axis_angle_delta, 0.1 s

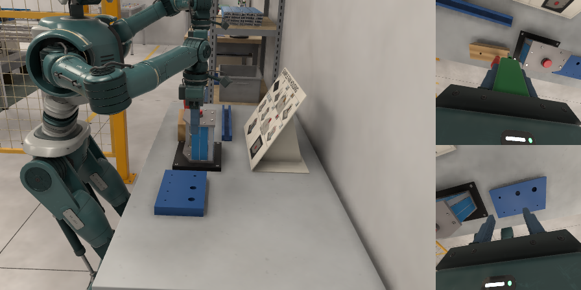R 410 -229 1003, 0 0 -100, 0 -100 0, 60. L 403 153 1100, 1 0 -100, 2 -100 0, 42. Base. Camera 474 -1289 1390, 0 92 -39, 100 1 4

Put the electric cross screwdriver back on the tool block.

right position: 0.0 0.0 -0.1; rotation: -0.99 0.04 0.11 0.1
left position: -1.8 4.7 -1.6; rotation: 0.07 0.41 0.91 1.3; gripper: 3.2
base: 0.0 0.0 0.0
